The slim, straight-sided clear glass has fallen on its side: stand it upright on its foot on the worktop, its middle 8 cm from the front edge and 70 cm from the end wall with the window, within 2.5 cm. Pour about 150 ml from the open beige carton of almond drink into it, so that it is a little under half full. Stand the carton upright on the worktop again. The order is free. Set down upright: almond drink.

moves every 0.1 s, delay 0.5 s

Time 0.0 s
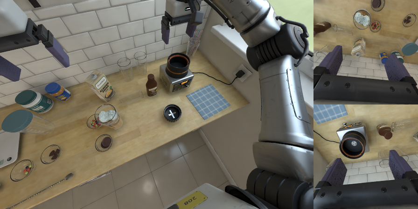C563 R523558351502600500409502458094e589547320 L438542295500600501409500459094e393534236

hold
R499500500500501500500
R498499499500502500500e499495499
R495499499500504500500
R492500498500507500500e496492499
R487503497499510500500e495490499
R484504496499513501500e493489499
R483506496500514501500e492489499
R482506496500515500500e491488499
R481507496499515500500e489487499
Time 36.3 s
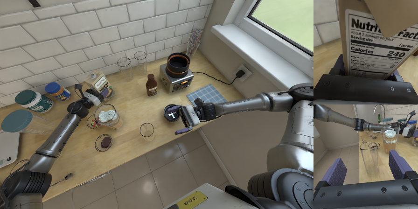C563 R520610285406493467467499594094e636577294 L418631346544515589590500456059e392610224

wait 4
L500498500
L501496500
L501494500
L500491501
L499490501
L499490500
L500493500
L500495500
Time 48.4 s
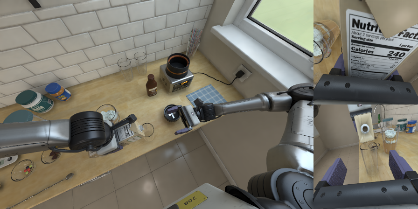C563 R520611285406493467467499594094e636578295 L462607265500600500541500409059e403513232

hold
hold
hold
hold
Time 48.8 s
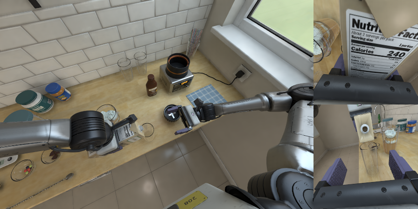C563 R520611285406493467467499594094e636578295 L462607265499600500541500409059e404513233

hold
hold
L500498501500500501500
L500497501499500502500
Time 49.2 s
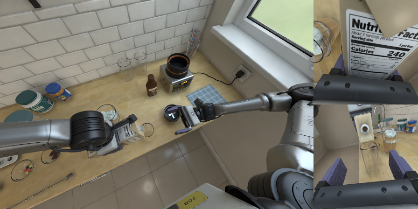C563 R520611285406493467467499594094e636578295 L462607265499600500541500409059e404513233

L500496500
L500497500499500501500
L500498500
L500499500500500501500
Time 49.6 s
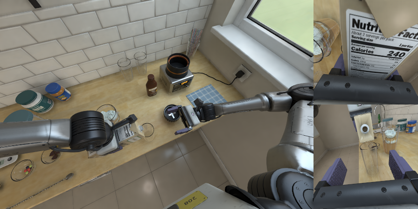C563 R520611285406493467467499594094e636578295 L462607265499600500541500409059e404513233

hold
hold
L500498501
hold
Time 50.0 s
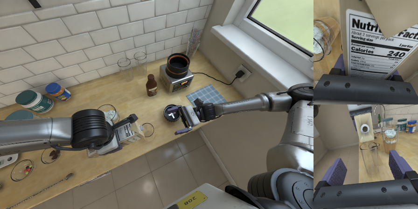C563 R520611285406493467467499594094e636578295 L462606265497600498541500409059e405512233

hold
hold
hold
hold
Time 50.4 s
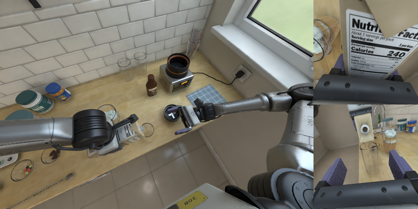C563 R520611285406493467467499594094e636578295 L462606265496600498541500409059e406512233

hold
hold
L500498500500500501500
L500497499499500502500
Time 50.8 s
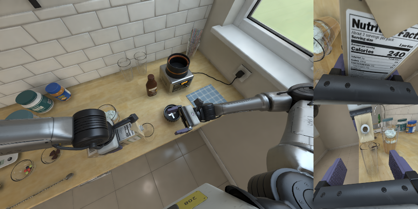C563 R520611285406493467467499594094e636578295 L462606265496600498541500409059e406512233

L499496499
L499497500499500501500
hold
L500498500500500501500
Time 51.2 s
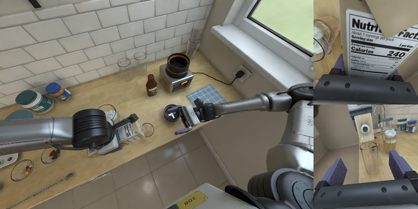C563 R520611285406493467467499594094e636578295 L462606265495600498541500409059e406512234

L500498500
hold
hold
hold
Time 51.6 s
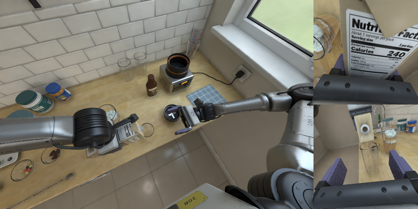C563 R520611285406493467467499594094e636578295 L462605265493600497541500409059e407511234

hold
hold
hold
L500498500
